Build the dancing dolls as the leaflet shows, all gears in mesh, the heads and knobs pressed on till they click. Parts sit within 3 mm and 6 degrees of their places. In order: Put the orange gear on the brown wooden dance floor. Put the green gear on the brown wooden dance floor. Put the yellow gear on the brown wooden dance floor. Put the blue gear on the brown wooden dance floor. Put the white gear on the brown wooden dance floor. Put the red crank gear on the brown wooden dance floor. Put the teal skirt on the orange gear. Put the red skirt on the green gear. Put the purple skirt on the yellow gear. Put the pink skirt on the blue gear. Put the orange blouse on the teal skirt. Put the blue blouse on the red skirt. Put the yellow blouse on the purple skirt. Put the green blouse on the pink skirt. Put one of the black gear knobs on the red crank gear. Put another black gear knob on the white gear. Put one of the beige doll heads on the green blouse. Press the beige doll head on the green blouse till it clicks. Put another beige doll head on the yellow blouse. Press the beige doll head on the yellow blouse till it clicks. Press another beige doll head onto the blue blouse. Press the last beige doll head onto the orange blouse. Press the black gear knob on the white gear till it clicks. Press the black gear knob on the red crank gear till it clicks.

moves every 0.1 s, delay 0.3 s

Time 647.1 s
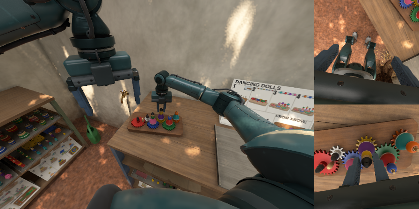C539 R509611371500600499600500496022e569563327 L474547305500600500593500537110e409514275

R500499499
hold
R500498500
R500497500
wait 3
R500496500
hold
hold
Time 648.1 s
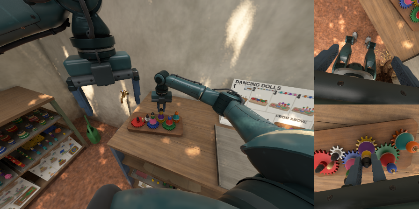C539 R509611371500600499600500496020e569563327 L474547305500600500593500537110e409514274

hold
R500496500
R500495500
R500494500
R500493500
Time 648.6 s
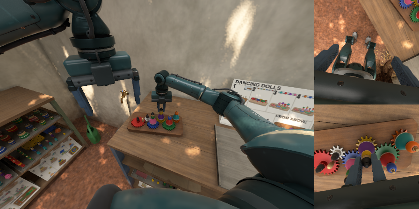C539 R509610371500600499600500496020e569563327 L474547305500600500593500537110e409514274

R500495500
R500499500500500500500
hold
hold
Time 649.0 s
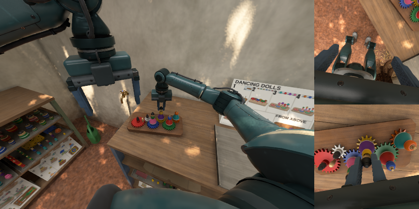C539 R509608372500600500600500496020e569562328 L474547305500600500593500537110e409515275

hold
hold
hold
R500502499
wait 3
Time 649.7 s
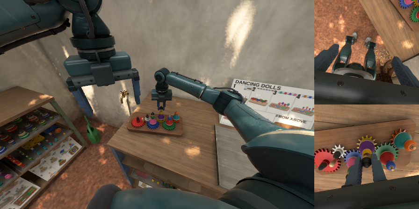C539 R509608372500600500600500496020e570562328 L474547305500600500593500537110e409515275

R501501500
R501502500
R500503500
R500504501
R500505500
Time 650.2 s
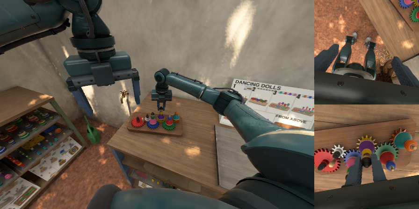C539 R510609371500600500600500496020e570562328 L474547305500600500593500537110e409515275

R500505500
hold
hold
hold
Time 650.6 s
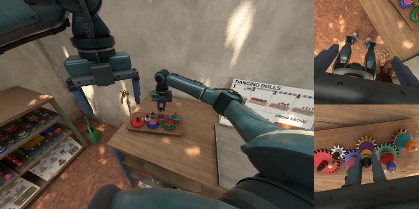C539 R509610372500600500600500496020e570563328 L474547305500600500593500537110e409515275

R500505501
R500506501
R500508501
R500509500
R500508500
R500507500
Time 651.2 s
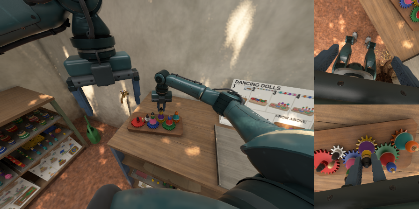C539 R509610372500600500600500496020e569563328 L474547305500600500593500537110e409515275

R500509500
R501510500
hold
hold
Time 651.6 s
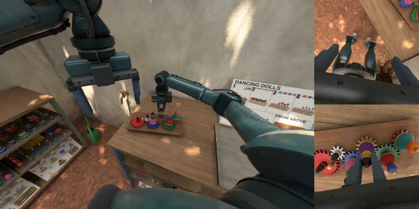C539 R509611372500600500600500496020e570564328 L474547305500600500593500537110e409515275

R501508500
R501506500
R501504500
R501502500
R501501500
R501499500
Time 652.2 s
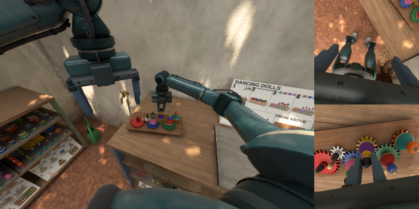C539 R509611372500600500600500496020e570564327 L474547305500600500593500537110e409515275

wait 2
R501499499500501500516
hold
R500499500500500500500
hold
